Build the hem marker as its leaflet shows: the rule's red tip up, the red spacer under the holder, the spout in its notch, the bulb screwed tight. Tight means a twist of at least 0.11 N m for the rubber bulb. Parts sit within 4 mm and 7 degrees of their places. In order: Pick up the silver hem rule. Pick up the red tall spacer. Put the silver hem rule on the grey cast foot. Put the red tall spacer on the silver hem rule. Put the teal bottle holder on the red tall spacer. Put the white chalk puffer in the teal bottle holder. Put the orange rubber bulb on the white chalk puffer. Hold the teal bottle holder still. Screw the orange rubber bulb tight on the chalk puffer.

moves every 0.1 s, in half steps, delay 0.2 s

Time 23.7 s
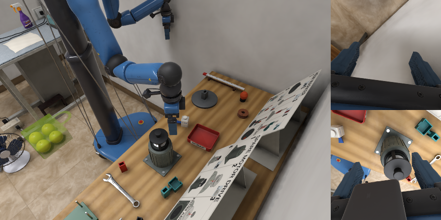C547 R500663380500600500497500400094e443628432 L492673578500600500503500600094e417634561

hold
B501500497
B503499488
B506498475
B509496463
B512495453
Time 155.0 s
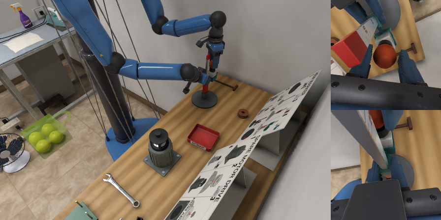C547 R544685472548567557577500436021e438631441 L551669482499600497467502594049e486630523

L500498500502402502500
L500500500502402502500
L500500500502404502500
L500500502502412500500
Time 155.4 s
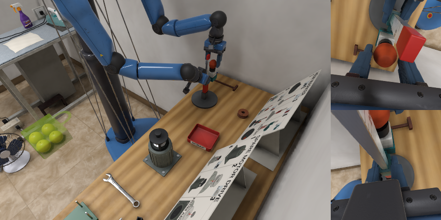C547 R544685472548567557577500436021e438631441 L552669481499600498411500546049e486629523

L500500502500444500500
L500500500
L500500500500498500500
L500500500500500500497
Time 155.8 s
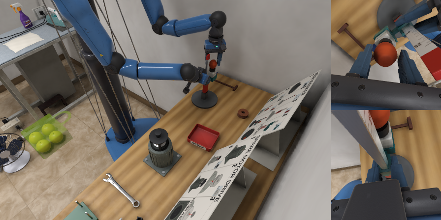C547 R544685472548567557577500436021e438631441 L552669482499600498400499495049e486629523

hold
hold
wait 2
L500500500500500500497
hold
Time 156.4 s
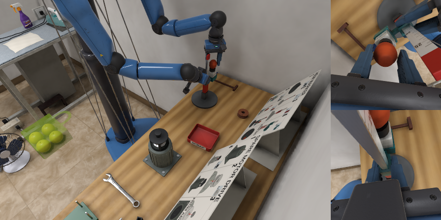C547 R544685472548567557577500436021e438631441 L552669482499600498400499495046e486630523

L500500500500500500497
hold
L500500500502500500497
hold
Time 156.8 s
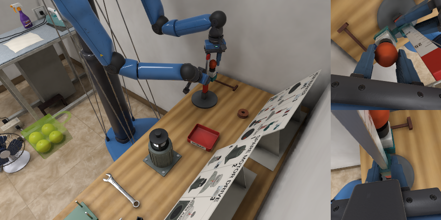C547 R544685472548567557577500436021e438631441 L552669482499600498400499495041e486630523

L500500500500500500497
L500500500500508500500
L500500500498542500500
L502500500498578500500
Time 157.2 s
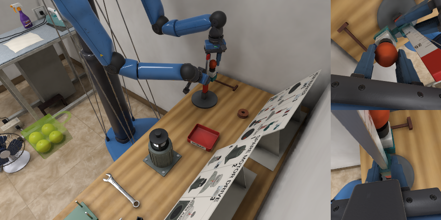C547 R544685472548567557577500436021e438631441 L552669482499600499400499495040e486629523

L500500500498594498500
L500500500498598498500
L500502500498598498500
L500502498498596498500
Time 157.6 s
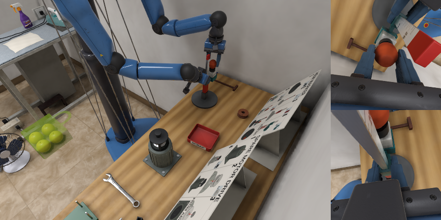C547 R544685472548567557577500436021e438631441 L552669482499600498410500544040e486629523

L500502498498596498500
L500502498498590498500
L500502500500556500500
L498502500500520500500
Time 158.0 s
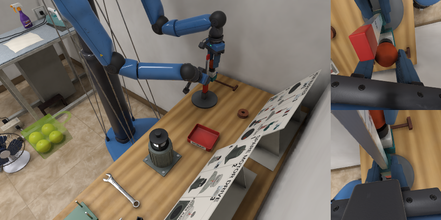C547 R544685472548567557577500436021e438631441 L551669482499600497464502593040e486629523

hold
hold
L500502500500498500509
hold
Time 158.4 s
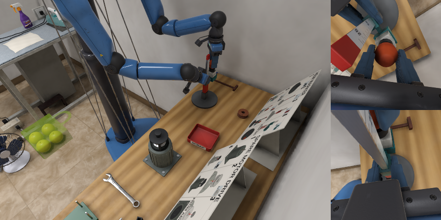C547 R544685472548567557577500436021e438631441 L551669482499600497489503599040e486630523

hold
hold
L500500500500492502500
L500498500500458502500
L502498500502422500500
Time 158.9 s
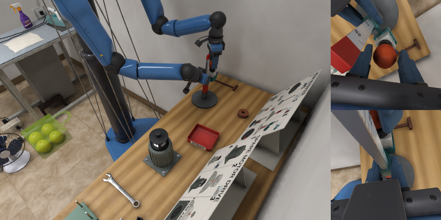C547 R544685472548567557577500436021e438631441 L551669482499600497489502599049e486630523

L502500500502406502500
L500500500502402502500
L500498500502402502500
L500500500502404502500
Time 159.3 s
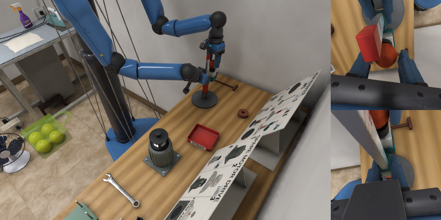C547 R544685472548567557577500436021e438631441 L551669482499600498442501582049e486629523

L500500500502404500500
L500500500502410500500
L498500500500444502500
hold
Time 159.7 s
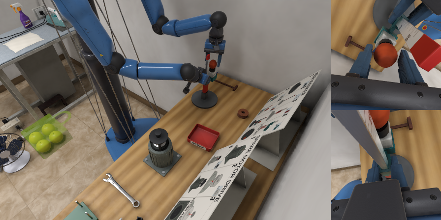C547 R544685472548567557577500436021e438631441 L552669481499600498402499520049e486629523

L500500500500498500500
L502500500500500500497
hold
hold
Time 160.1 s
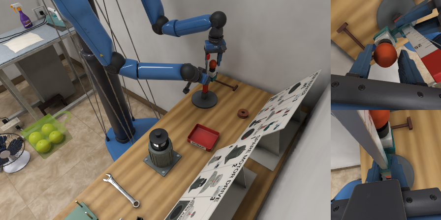C547 R544685472548567557577500436021e438631441 L552669481499600498400499495049e486629523

L500500500500502500497
L500500500500500500497
hold
L500500500500500500497
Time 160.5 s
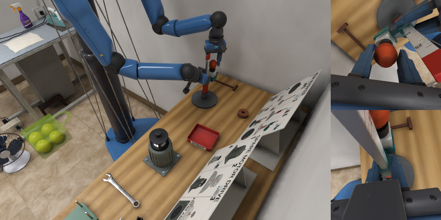C547 R544685472548567557577500436021e438631441 L552669481499600498400499496043e486629523

hold
L500498500500500500497
hold
L500500500500508500497
L500500500500542498500
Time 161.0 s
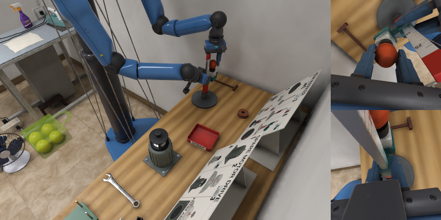C547 R544685472548567557577500436021e438631441 L552669481499600498400499495040e486629523

L500500500498578498500
L500500500498594498500
L500498500498596498500
L500498500498598498500
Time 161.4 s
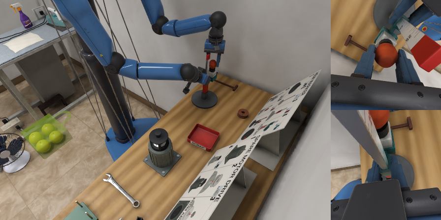C547 R544685472548567557577500436021e438631441 L552669481499600498410500544040e486630523

L500500500498598498500
L500500498498596498500
L500500498500590500500
L500498498500556500500
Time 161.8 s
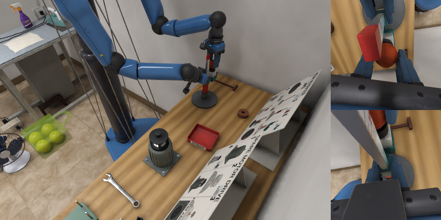C547 R544685472548567557577500436021e438631441 L551669482499600497456502590040e486630523

hold
hold
L500500500
L500500500500500500509
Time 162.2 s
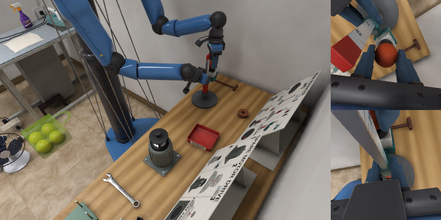C547 R544685472548567557577500436021e438631441 L551669482499600498488502599040e486629523

hold
hold
hold
L500500500500494500500
L500500500500458500500
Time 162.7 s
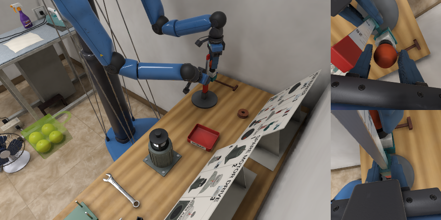C547 R544685472548567557577500436021e438631441 L551669482499600498488502599049e486629523

L502500502500422502500
L502498502502406502500
L500498500502404502500
L500500500502404502500
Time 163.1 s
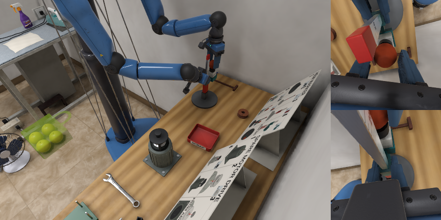C547 R544685472548567557577500436021e438631441 L552669482499600497450502587049e486629523

L500502500502402502500
L500500500502402502500
L502500500502410500500
L502500500500446500500
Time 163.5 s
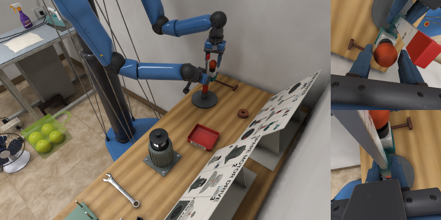C547 R544685472548567557577500436021e438631441 L552669481499600498404499529049e486629523

L500500498500482500500
hold
L500500500500500500497
hold
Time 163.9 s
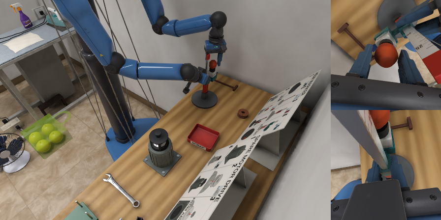C547 R544685472548567557577500436021e438631441 L552669481499600498400499495049e486629523

hold
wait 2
L500500500500500500497
hold
L500500500500500500497
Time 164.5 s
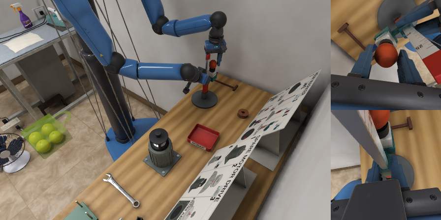C547 R544685472548567557577500436021e438631441 L552669481499600498400499495046e486629523

hold
L500500500500500500497
hold
L500500500500500500497
L500500500500508500500
L500500500500542500500
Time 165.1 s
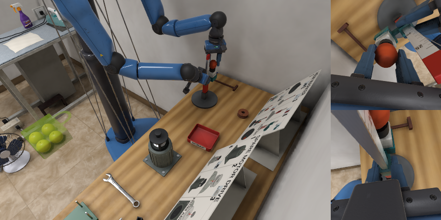C547 R544685472548567557577500436021e438631441 L552669481499600498400499495040e486629523

L502498500498578500500
L500500500498594498500
L500500500498598498500
L500500500498598498500
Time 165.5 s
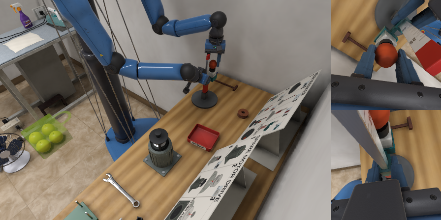C547 R544685472548567557577500436021e438631441 L552669481499600498404500527040e486629523

L500500500498596498500
L500500500498596498500
L498500500500590500500
L498500500500556500500
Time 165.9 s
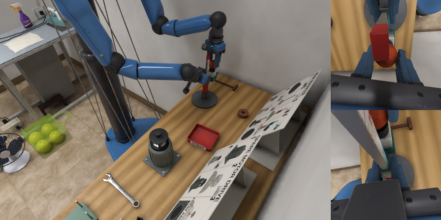C547 R544685472548567557577500436021e438631441 L552669481499600497448502585040e486630523

hold
L500500500500502500500
hold
L500500500500500500509
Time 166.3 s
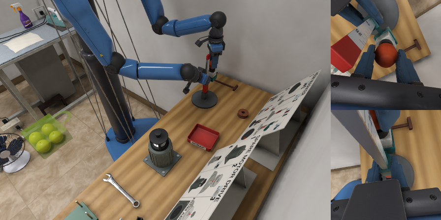C547 R544685472548567557577500436021e438631441 L551669482499600497489503599040e486630523

hold
hold
hold
L500500500500492500500
L500500500502458502500
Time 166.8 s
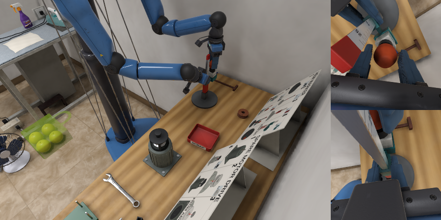C547 R544685472548567557577500436021e438631441 L551669482499600497489503599049e486630523

L502500502502422502500
L502500500502406502500
L500500500502404502500
L500500500502404500500
